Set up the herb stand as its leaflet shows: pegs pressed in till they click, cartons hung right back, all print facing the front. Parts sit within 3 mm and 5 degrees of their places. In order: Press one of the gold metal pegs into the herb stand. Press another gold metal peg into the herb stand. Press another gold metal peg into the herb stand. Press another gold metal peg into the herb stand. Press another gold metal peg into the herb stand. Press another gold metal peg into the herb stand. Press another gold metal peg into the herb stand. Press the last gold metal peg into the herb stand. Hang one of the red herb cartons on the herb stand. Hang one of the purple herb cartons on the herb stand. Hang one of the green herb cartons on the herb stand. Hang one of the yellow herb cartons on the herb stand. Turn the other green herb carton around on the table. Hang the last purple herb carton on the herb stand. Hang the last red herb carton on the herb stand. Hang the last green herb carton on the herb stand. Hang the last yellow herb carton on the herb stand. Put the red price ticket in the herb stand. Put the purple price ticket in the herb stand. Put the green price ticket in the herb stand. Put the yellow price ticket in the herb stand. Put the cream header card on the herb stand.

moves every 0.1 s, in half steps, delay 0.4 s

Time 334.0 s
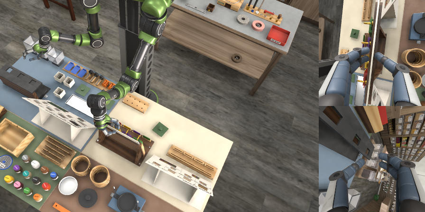C560 R307885553419550468453413482031t500475645i512523646m488524647e418877596 L466859412552585502457528414013t500516645i512486646m488486647e482853489

L496444493m500501499
L499424490499500499500t500505500i500495500m500496499
L516418490493500498500t500513500i500487500m500488500
L540428492487500498500t500516500i500483500m500483500
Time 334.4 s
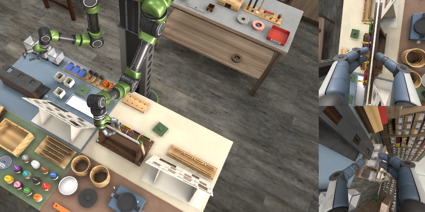C560 R307885553419550468453413482031t500475645i512523646m488524647e418877596 L466858412552585502457528414016t500517645i512485646m488483647e482853489

L578454497486500500500m500487500
L610480502489500500500
L633502508493500498500
L644514511496500499500t500501500
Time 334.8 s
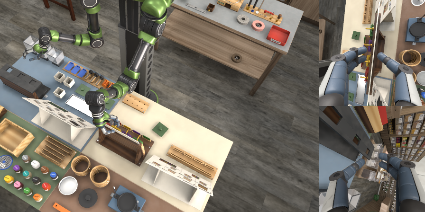C560 R307885553419550468453413482031t500475645i512523646m488524647e418877596 L467847410552585501457527414031t500525645i512477646m488477647e480848485

L644522511
L643526512
L641530510501500499500
L640532512504500499500
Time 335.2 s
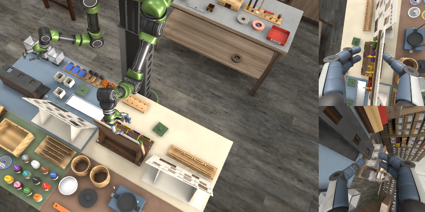C560 R307885553419550468453413482031t500475645i512523646m488524647e418877596 L483844410553585495457522412049t500534645i512467646m488467646e486851485

L641532513
L641530516506498500500
L638526519506498500500
L631518523506498500500
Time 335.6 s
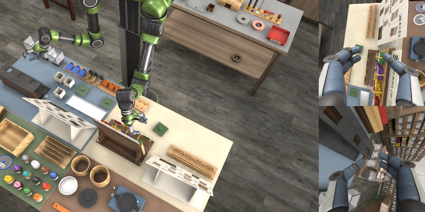C560 R307885553419550468453413482031t500475645i512523646m488524647e418877596 L505848412553585495457522412050t500534645i512467646m488467646e498858489

L616510524508500500500
L596504524508500500500
L562500518507500502500
hold
